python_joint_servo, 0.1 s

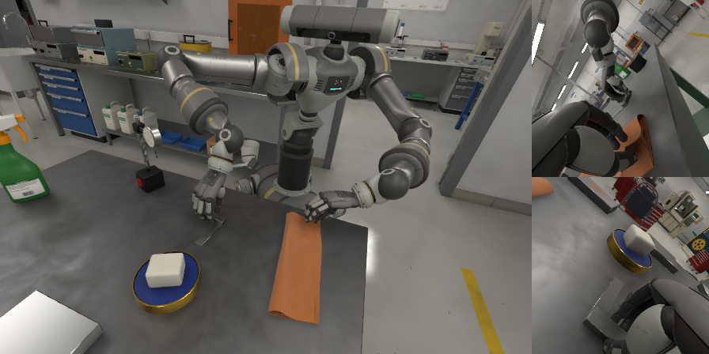R joints 79 104 -85 127 36 -61 97, 454 -505 14, 3 -2 -100, 63 -77 4, 15, tips 12 25 105, 18 52 106, 3 53 105, -11 53 101, -24 49 92. L joints 89 -3 -83 60 125 -49 -82, 571 -266 23, -4 -47 -88, 42 79 -44, 13, tips 18 -35 104, 17 -62 106, 3 -61 105, -11 -68 102, -23 -70 91. Torso joints 181. Camera 953 -603 453, -76 37 -53, 40 91 6
right.servo_j([1.374, 1.817, -1.476, 2.213, 0.622, -1.070, 1.698])
right.gripper.move(0.015)
right.move_thumb(0.012, 0.025, 0.105)
right.move_index(0.018, 0.052, 0.106)
right.move_middle(0.003, 0.053, 0.105)
right.move_ring(-0.011, 0.053, 0.101)
right.move_little(-0.024, 0.049, 0.092)
left.servo_j([1.557, -0.053, -1.450, 1.053, 2.187, -0.851, -1.430])
left.gripper.move(0.013)
left.move_thumb(0.018, -0.035, 0.104)
left.move_index(0.017, -0.062, 0.106)
left.move_middle(0.003, -0.061, 0.105)
left.move_ring(-0.011, -0.068, 0.102)
left.move_little(-0.023, -0.070, 0.091)
torso.move(0.181)

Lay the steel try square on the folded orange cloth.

right.servo_j([1.374, 1.817, -1.475, 2.214, 0.622, -1.072, 1.698])
right.gripper.move(0.000)
right.move_thumb(0.014, 0.042, 0.100)
right.move_index(0.017, 0.043, 0.103)
right.move_middle(0.003, 0.048, 0.103)
right.move_ring(-0.011, 0.052, 0.101)
left.servo_j([1.559, -0.035, -1.438, 1.054, 2.190, -0.870, -1.438])
left.gripper.move(0.016)
left.move_thumb(0.017, -0.036, 0.104)
left.move_index(0.017, -0.065, 0.105)
left.move_middle(0.003, -0.065, 0.105)
